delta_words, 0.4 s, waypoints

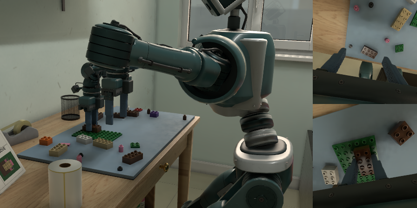R -229 409 1311, 0 100 -1, 35 1 94, 31. L -108 293 1044, 0 100 0, 33 0 94, 84. Base. Camera 449, 1 23 97, 100 -4 0

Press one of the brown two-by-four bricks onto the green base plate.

R down 10 close 30 L right 0 B500500500
